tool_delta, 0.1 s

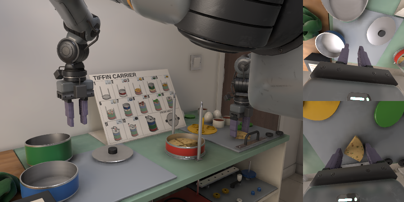R 377 383 1080, 0 100 0, 79 0 61, 71. L -221 243 771, 0 100 0, 80 0 60, 30. Base. Camera 414, 0 23 97, 100 -1 0

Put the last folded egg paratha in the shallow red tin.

R500500500500500500496 L500500500
